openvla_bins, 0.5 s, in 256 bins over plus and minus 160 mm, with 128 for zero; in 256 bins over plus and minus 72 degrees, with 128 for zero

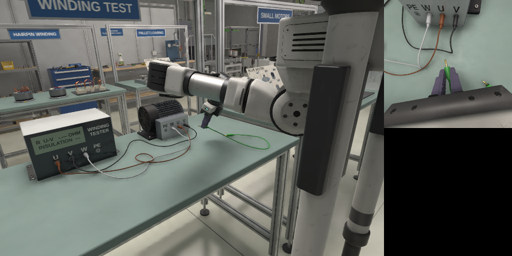R 58 -14 1072, -31 79 52, 52 -32 79, 12. Base. Camera 442, -5 -94 -34

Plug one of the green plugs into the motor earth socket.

43 142 125 129 157 138 0 128 128 128
